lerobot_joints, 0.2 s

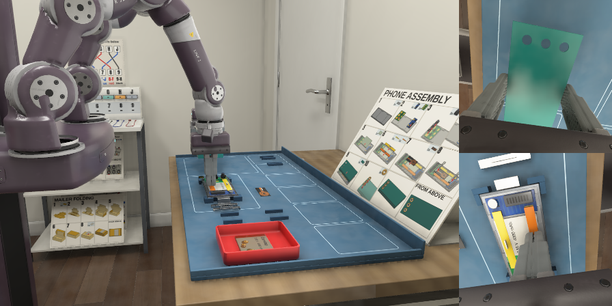R joints -28 25 31 97 -1 28 -61, 392 -13 41, 0 -1 -100, -100 1 0, 0. L joints 6 16 33 100 0 31 -97, 415 227 77, 0 0 -100, 100 -1 0, 75. Torso joints 660. Base. Camera 274 -927 324, 18 96 -22, 98 -18 -1
{"right_j1.pos": -28.2, "right_j2.pos": 24.9, "right_j3.pos": 30.7, "right_j4.pos": 96.6, "right_j5.pos": -0.7, "right_j6.pos": 27.9, "right_j7.pos": -60.9, "right_grip.pos": 1, "left_j1.pos": 6.0, "left_j2.pos": 15.8, "left_j3.pos": 33.2, "left_j4.pos": 99.7, "left_j5.pos": -0.3, "left_j6.pos": 31.4, "left_j7.pos": -96.5, "left_grip.pos": 80, "t1.pos": 660.0, "forward.pos": 0.0, "left.pos": 0.0, "turn_left.pos": 0.0}

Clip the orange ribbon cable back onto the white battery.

{"right_j1.pos": -28.0, "right_j2.pos": 24.4, "right_j3.pos": 30.4, "right_j4.pos": 96.7, "right_j5.pos": -0.7, "right_j6.pos": 28.4, "right_j7.pos": -61.1, "right_grip.pos": 0, "left_j1.pos": 6.0, "left_j2.pos": 15.7, "left_j3.pos": 33.2, "left_j4.pos": 99.7, "left_j5.pos": -0.3, "left_j6.pos": 31.4, "left_j7.pos": -96.5, "left_grip.pos": 69, "t1.pos": 660.0, "forward.pos": 0.1, "left.pos": 0.0, "turn_left.pos": 0.0}
